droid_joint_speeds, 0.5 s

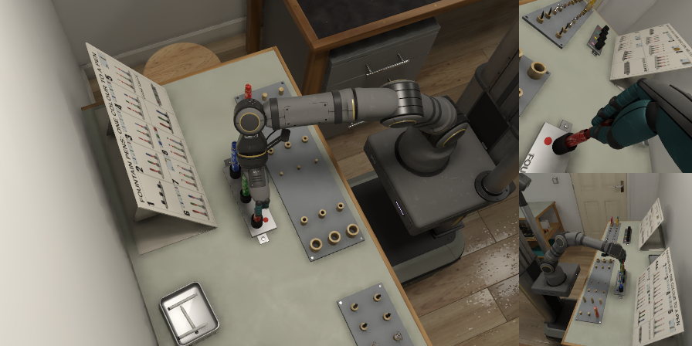R joints -8 36 -28 63 57 87 -95, 556 46 974, 2 7 -100, 26 96 7, 2, tips 13 31 104, 18 42 105, 4 48 105. Torso joints 434. Base. Camera 776 476 2148, -19 -39 -90, -92 38 3

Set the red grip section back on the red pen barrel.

[0.00, 0.01, 0.00, 0.01, 0.00, -0.01, -0.01, 1.00, 0.000, 0.000, 0.000, 0.000, 0.000, 0.000, 0.000, 0.000, 0.000, 0.000, 0.000, 0.000, 0.000]
